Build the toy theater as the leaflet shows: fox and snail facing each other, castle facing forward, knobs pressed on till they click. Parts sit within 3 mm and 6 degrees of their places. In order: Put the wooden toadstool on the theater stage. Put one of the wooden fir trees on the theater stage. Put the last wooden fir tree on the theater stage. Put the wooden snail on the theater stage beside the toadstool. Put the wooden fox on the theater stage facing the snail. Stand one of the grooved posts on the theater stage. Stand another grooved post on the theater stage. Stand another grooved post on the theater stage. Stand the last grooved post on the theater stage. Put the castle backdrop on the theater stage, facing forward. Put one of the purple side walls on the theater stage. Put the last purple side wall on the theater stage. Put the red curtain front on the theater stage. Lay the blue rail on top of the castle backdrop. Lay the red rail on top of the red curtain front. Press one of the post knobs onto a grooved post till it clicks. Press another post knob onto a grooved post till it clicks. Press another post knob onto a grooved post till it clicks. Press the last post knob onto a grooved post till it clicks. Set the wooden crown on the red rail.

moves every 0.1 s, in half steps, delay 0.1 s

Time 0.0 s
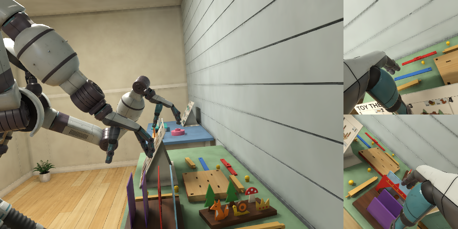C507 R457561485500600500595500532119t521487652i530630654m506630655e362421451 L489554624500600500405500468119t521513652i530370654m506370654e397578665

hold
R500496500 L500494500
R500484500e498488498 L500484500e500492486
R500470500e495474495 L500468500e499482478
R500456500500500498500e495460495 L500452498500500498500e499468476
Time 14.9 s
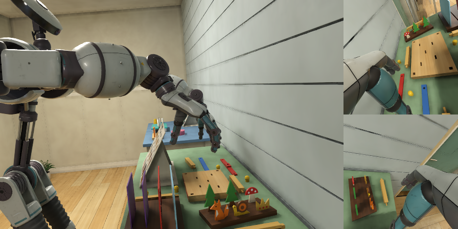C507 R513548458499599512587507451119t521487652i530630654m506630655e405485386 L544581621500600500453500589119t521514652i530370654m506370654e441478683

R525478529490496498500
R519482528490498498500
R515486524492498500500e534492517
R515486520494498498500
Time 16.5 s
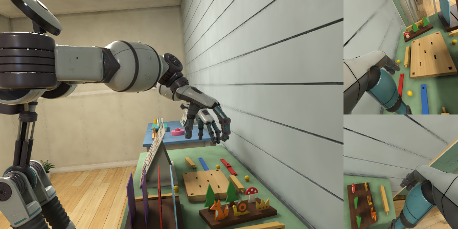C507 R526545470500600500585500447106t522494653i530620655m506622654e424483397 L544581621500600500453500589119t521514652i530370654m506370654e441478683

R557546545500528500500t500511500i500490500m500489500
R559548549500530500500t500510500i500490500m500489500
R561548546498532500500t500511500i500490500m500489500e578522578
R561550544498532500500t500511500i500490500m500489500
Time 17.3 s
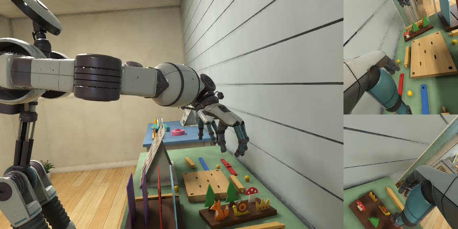C507 R549565487499600500555501417052t522521653i530594655m506594655e453494426 L544581621500600500453500589119t521514652i530370654m506370654e441478683

R565552540500532498500t500509500i500494500m500495500
R561554540498530498500t500508500i500495500m500495500
R553558541498526498500t500506499i500493499m500496499
R541562535498520498500t500499500i500498500m500499500e528530589
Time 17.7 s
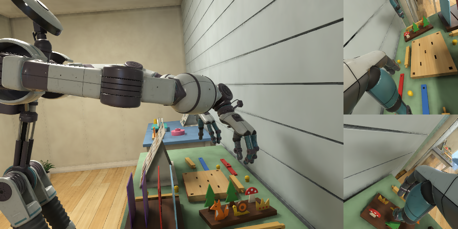C507 R562575495499600500536501407033t522531653i530585655m506585655e464500446 L544581621500600500453500589119t521514652i530370654m506370654e441478684

R531560525500516498500t500501500m500499500
R516558514t500508498i500495498m500497499
R504558506500504498500t500501500i500501500m500499500
R498554500
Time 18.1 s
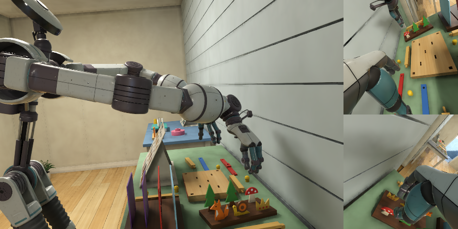C507 R567587500499600500527501404025t522536652i530580654m506582654e468506461 L544581621500600500453500589119t521514652i530370654m506370654e441478683

R500542500
R498534498i500501500
R498528498e500506504
R500514498
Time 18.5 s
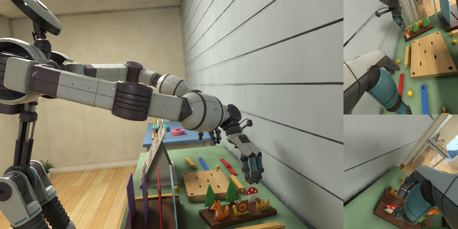C507 R567596500500600500527500404030t521533653i530583655m506583654e468512463 L544581621500600500453500589119t521514652i530370654m506370654e441478683

hold
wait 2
R500504500
R500510500
R500514500
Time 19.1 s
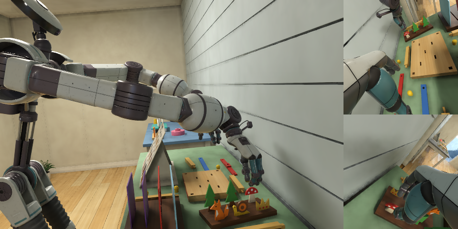C507 R567597500500600500527500404030t521532653i530583654m506583654e468512464 L544581621500600500453500589119t521514652i530370654m506370654e441478683

R502514500
R500512500
R498512500
R498512502
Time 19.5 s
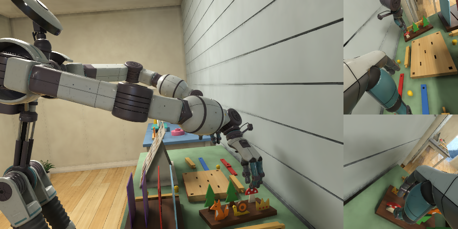C507 R567600500500600500527500404030t521532653i530583654m506583654e468513465 L544581621500600500453500589119t521514652i530370654m506370654e441478683

R498514502
R498514502
R498514500
R500512500
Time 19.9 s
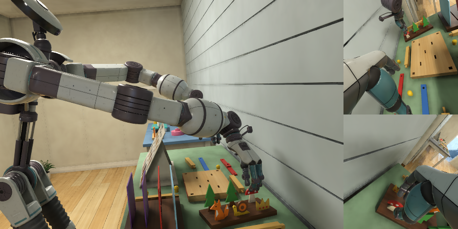C507 R567603500500600500527500404030t521532653i530583654m506583654e467515465 L544581621500600500453500589119t521514652i530370654m506370654e441478683

R500512500
R500512500
R500512500
R500512498
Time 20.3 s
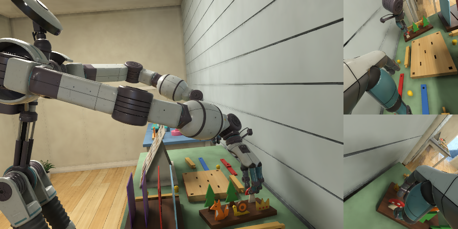C507 R567605500500600500527500404030t521532653i530583654m506583654e467516466 L544581621500600500453500589119t521514652i530370654m506370654e441478683

R500512500
R498514500
R498514502
hold
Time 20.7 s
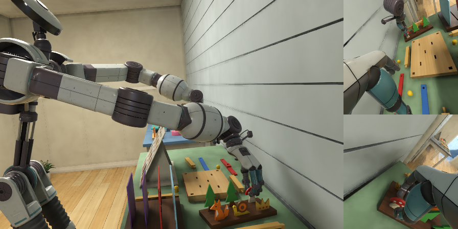C507 R567608500500600500527500404030t521532653i530583654m506583654e467517467 L544581621500600500453500589119t521514652i530370654m506370654e441478683

hold
hold
hold
Rt500501500m500499500
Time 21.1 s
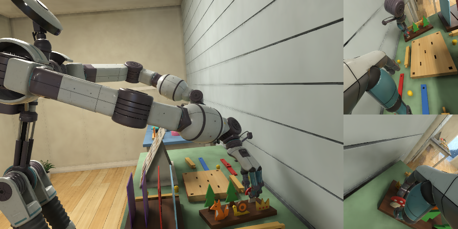C507 R567609500500600500527500404030t521532653i530583654m506583654e467518467 L544581621500600500453500589119t521514652i530370654m506370654e441478683

Rt500504500i500496500m500496500
Rt500505500
Ri500495500m500495500
Rt500504500i500495500m500495500
Rt500504500i500495500m500495500
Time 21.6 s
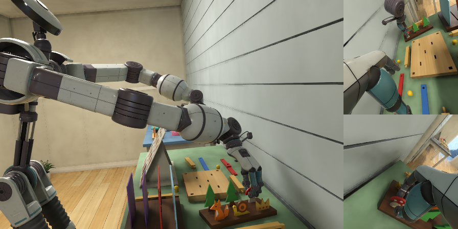C507 R567609500500600500527500404022t522537653i530579654m506579654e467518467 L544581621500600500453500589119t521514652i530370654m506370654e441478683

Ri500495500m500495500
Rt500504500i500495500m500495500
Rt500504500i500495500m500495500
Rt500504500i500495500m500495500
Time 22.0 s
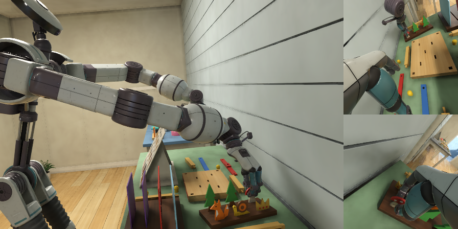C507 R567609500500600500527500404011t522541653i530573655m506572654e467518467 L544581621500600500453500589119t521514652i530370654m506370654e441478683

Rt500504500i500495500m500495500
Rt500504500i500495500m500495500
Rt500506498i500496498m500499499
R500502500t501514495i500492496m500497497
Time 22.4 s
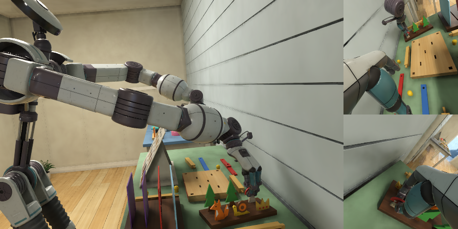C507 R567608500500600500527500404003t522544654i530568655m506567655e467518467 L544581621500600500453500589119t521514652i530370654m506370654e441478683

Rt502523491i499487494m500494496
hold
Ri499486494m501492496
Ri500485494
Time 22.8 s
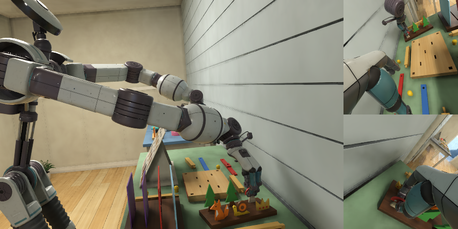C507 R567609500500600500527500404001t521547652i529568654m505568654e467518467 L544581621500600500453500589119t521514652i530370654m506370654e441478683

hold
hold
R500488500
R500474500
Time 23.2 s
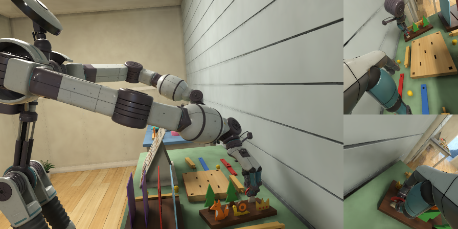C507 R567609500500600500527500404000t521547652i529567654m506568654e467518467 L544581621500600500453500589119t521514652i530370654m506370654e441478683

R502456500
R500448504500498500500e506470484
R494444514500492502500
R485444526500482502500
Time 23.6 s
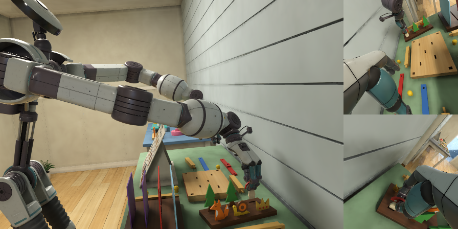C507 R567601500500600500527500404000t521547652i529567654m506568654e467514465 L544581621500600500453500589119t521514652i530370654m506370654e441478683

R475462541500474502500
R469480551500466500500
R467494555500464500500e495488474
R467500553500462500500
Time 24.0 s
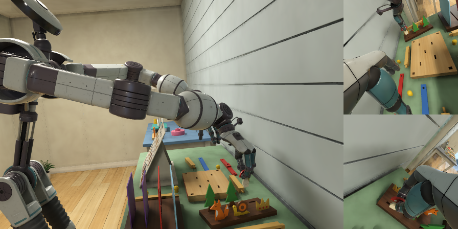C507 R563593508500600500543500410000t521547652i529567654m506568654e467510459 L544581621500600500453500589119t521514652i530370654m506370654e441478683

R467500555502464502500
R465500555502464502500
R467500555502464502500
R469500555500462500500e498490486
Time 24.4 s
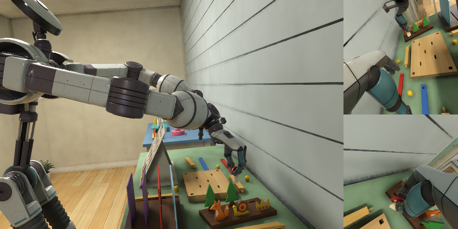C507 R556593519500600500564500424000t521547652i529567654m506568654e466509454 L544581621500600500453500589119t521514652i530370654m506370654e441478684

R469498553500462500500
R469494555502462500500
R467494555502464502500
R465496555502464502500e498490492
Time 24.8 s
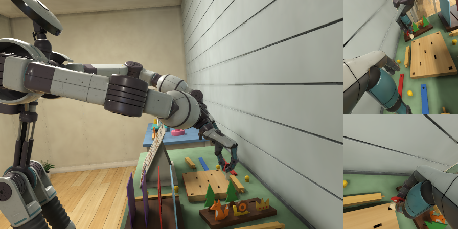C507 R550593530500600499582500443000t521547652i529567654m506568654e465507452 L544581621500600500453500589119t521514652i530370654m506370654e441478684

R463498553502462500500
R465500551502462500500
R465502551500464502500
R467500551500464502500e502494498
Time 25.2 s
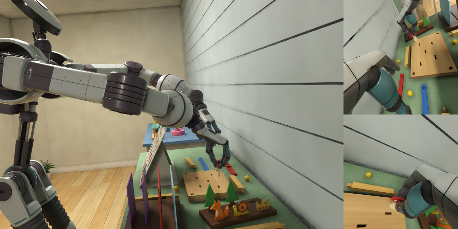C507 R543592541500600500594500467000t521547652i529567654m506568654e465506451 L544581621500600500453500589119t521514652i530370654m506370654e441478683

R469496551502466500500
R473496547502468500500
R477498543502472500500
R481504536502476500500e502494506
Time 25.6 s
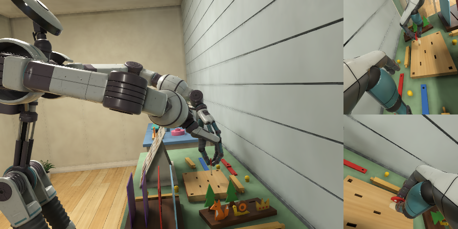C507 R536592551500600499599500490000t521547652i529567654m506568654e465505451 L544581621500600500453500589119t521514652i530370654m506370654e441478684

R483518528502482502500
R489528520502488502500
R492536508500494500500
R498532502
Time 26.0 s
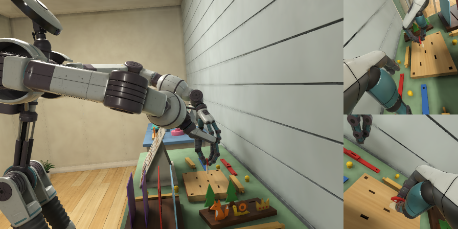C507 R533594557499600500600501504000t521547652i529567654m506568654e465506452 L544581621500600500453500589119t521514652i530370654m506370654e441478683

R500518500
hold
hold
L500500500
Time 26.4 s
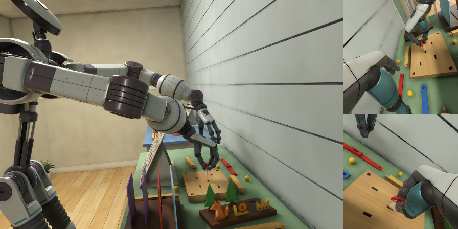C507 R533599557500600500600500504000t521547652i529567654m506568654e465509453 L544581621500600500453500589119t521514652i530370654m506370654e441478683

Rt504520492
R502504500
R502508500
R502512500500500498500
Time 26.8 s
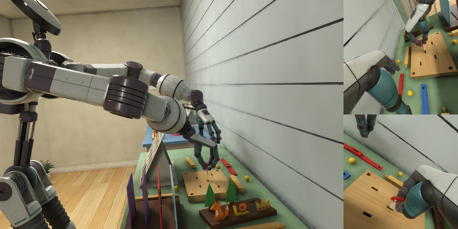C507 R533599557500600500600500504000t522547652i529567654m506567654e465509453 L544581621500600500453500589119t521514652i530370654m506370654e441478683

R500514500
R500514500500500496500
R500512500
R500510500
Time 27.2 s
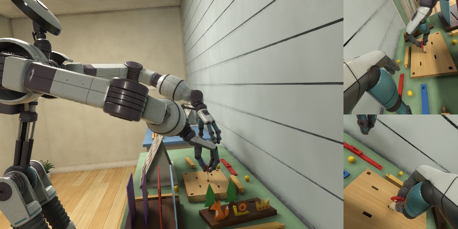C507 R533602557502600499600498504000t522547652i529567654m506567654e465510454 L544581621500600500453500589119t521514652i530370654m506370654e441478683

hold
hold
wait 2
R500498502
R500496502
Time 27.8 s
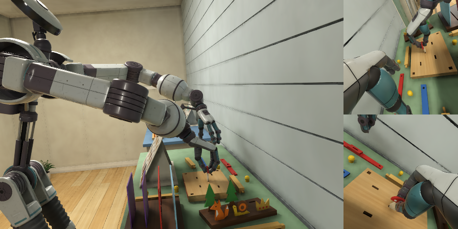C507 R533603557502600500600498504000t522547652i529567654m506567654e464511454 L544581621500600500453500589119t521514652i530370654m506370654e441478683

R500496504e504494502
R502500504
hold
hold
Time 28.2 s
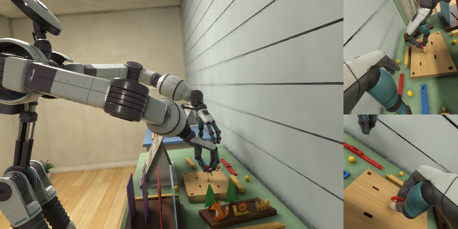C507 R533602558502600500600498504000t522547652i529567654m506567654e465511454 L544581621500600500453500589119t521514652i530370654m506370654e441478683

R500504500
R500508498
R500508498
R502504500
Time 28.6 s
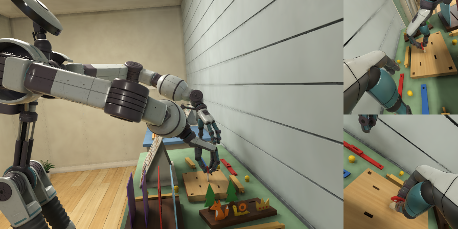C507 R533603558502600500600498504000t522547652i529567654m506567654e465511455 L544581621500600500453500589119t521514652i530370654m506370654e441478684

R500508500
R500510500
R500500500
hold
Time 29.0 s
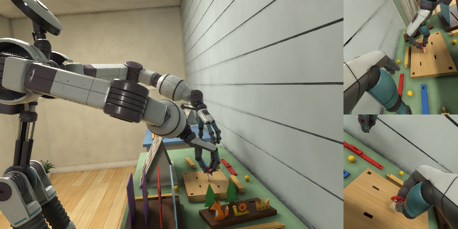C507 R534603558502600500600498504000t522547652i529567654m506567654e465512455 L544581621500600500453500589119t521514652i530370654m506370654e441478683

hold
hold
hold
hold
R500498498
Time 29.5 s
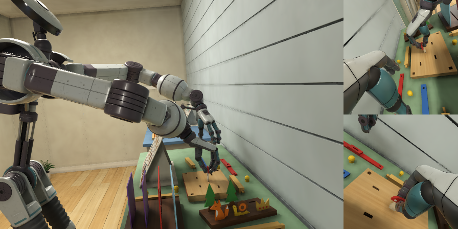C507 R534603558502600500600498504000t522547652i529567654m506567654e465512454 L544581621500600500453500589119t521514652i530370654m506370654e441478684

R500496498
R500492498
R500492500
hold
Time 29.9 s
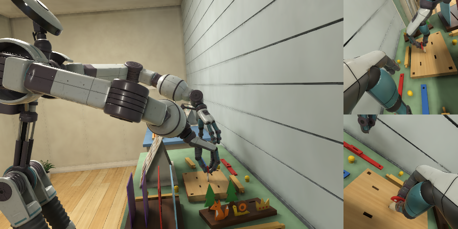C507 R533603558502600500600498504000t522547652i529567654m506567654e465511454 L544581621500600500453500589119t521514652i530370654m506370654e441478684

Rt502520493
hold
hold
R500500500500500498500
R500500500502500494500
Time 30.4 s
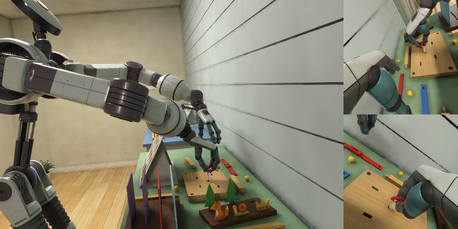C507 R534602558502600500600498504000t522547652i529567654m506567654e465511454 L544581621500600500453500589119t521514652i530370654m506370654e441478684

R498500500502500492500
R496502500500500492500
R496502500500500494500
R498504500
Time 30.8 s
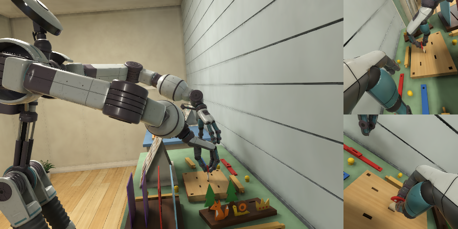C507 R533602558506600500600494504000t522547652i529567654m506567654e464512453 L544581621500600500453500589119t521514652i530370654m506370654e441478684

R500504500
R500504500500500498500
R498506500
R498506498
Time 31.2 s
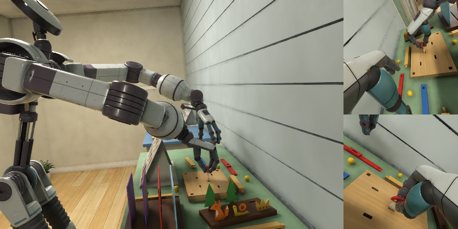C507 R533603558508600500600492504000t522547652i529567654m506567654e464513453 L544581621500600500453500589119t521514652i530370654m506370654e441478684

R500506500
R500506500
R500508500
R500500500
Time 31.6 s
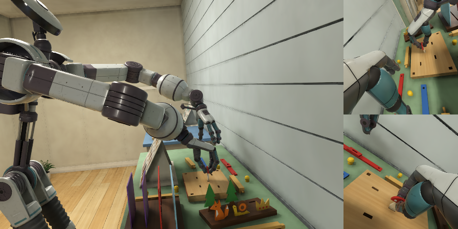C507 R533603558509600500600491504000t522547652i529567654m506567654e464514453 L544581621500600500453500589119t521514652i530370654m506370654e441478684

hold
hold
hold
hold
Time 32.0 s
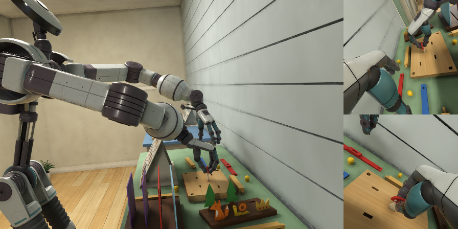C507 R533603558509600500600491504000t522547652i529567654m506567654e464514453 L544581621500600500453500589119t521514652i530370654m506370654e441478684

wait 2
R500502500
hold
R500504500
R498504500
